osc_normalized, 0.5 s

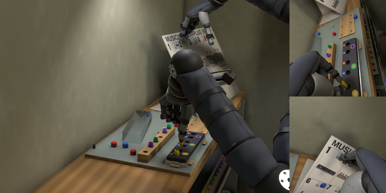R 550 46 259, 0 0 -100, 100 0 0, 96, tips 15 -12 123, 21 106 124, 4 106 125, -13 107 122, -28 104 102. L 331 393 74, 0 0 -100, -73 69 0, 0, tips 15 -37 124, 16 -58 126, 7 -44 65, -10 -42 58, -22 -41 52. Camera -274 1198 446, 65 -71 -27, -74 -68 3

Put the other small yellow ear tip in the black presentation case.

[0.000, 0.000, 0.000, 0.000, 0.000, 0.000, -1.00, 0.000, 0.000, 0.000, 0.000, 0.000, 0.000, 0.000, 0.000, 0.000, 0.000, 0.000, 0.000, 0.000, 0.000, 0.000, 0.016, 0.005, -0.026, 0.000, 0.000, 0.000, 1.00, 0.000, 0.000, 0.000, 0.000, 0.000, 0.000, 0.000, 0.000, 0.000, 0.000, 0.000, 0.000, 0.000, 0.000, 0.000]
